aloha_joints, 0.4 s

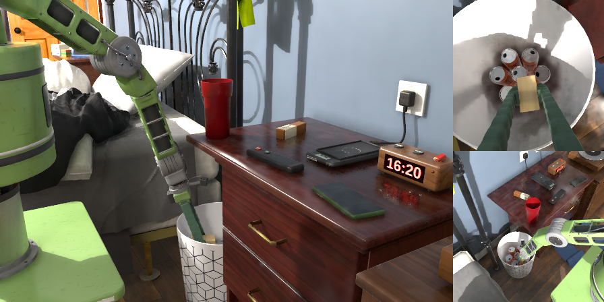R joints -19 117 44 -63 14 104, 651 130 317, 28 -14 -95, -40 -92 1, 44. Torso joints 5. Camera 117 -1016 1067, 46 83 -31, 87 -48 -1
[-0.339, 2.034, 0.764, -1.101, 0.252, 1.809, 0.32, 0.005]

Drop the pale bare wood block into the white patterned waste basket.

[-0.339, 2.034, 0.764, -1.100, 0.252, 1.808, 0.50, 0.005]
